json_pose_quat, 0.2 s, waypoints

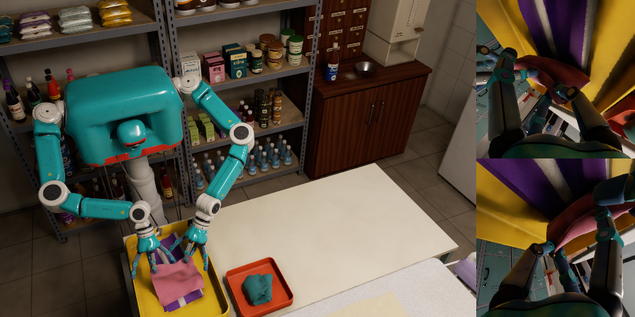R 560 -52 105, 55 -2 -83, 82 17 54, 0, tips 0 -7 126, 76 0 122, 0 6 128, -75 0 122. L 564 70 102, 39 -55 -74, -54 52 -67, 0, tips 0 5 125, 75 0 122, 0 -9 126, -76 0 122. Base. Camera 1444 -57 1307, -71 27 -64, 37 93 -2
{"right": {"position": [0.560, -0.052, 0.105], "rotation": [0.228, 0.621, 0.729, 0.177], "gripper": 0.000, "thumb": [0.000, -0.007, 0.126], "index": [0.076, 0.000, 0.122], "middle": [0.000, 0.006, 0.128], "ring": [-0.075, 0.000, 0.122]}, "left": {"position": [0.564, 0.070, 0.102], "rotation": [0.083, -0.343, 0.867, -0.352], "gripper": 0.000, "thumb": [0.000, 0.005, 0.125], "index": [0.075, 0.000, 0.122], "middle": [0.000, -0.009, 0.126], "ring": [-0.076, 0.000, 0.122]}, "base": [0.000, 0.000, 0.000]}

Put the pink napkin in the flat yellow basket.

{"right": {"position": [0.556, -0.053, 0.101], "rotation": [0.230, 0.618, 0.731, 0.177], "thumb": [0.000, 0.008, 0.117], "middle": [0.000, -0.017, 0.116]}, "left": {"position": [0.559, 0.071, 0.099], "rotation": [0.086, -0.339, 0.868, -0.352], "thumb": [0.000, -0.010, 0.117], "middle": [0.000, 0.011, 0.114], "ring": [-0.075, 0.000, 0.122]}}
